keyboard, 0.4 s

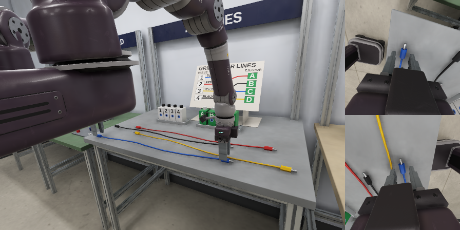R 172 346 601, 0 100 0, -49 0 -87, 37. L -468 347 961, 0 100 -1, 48 1 87, 37. Base. Camera 1200, -2 28 96, 100 8 0

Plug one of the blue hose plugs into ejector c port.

R> f18 w1 L> f18 w2
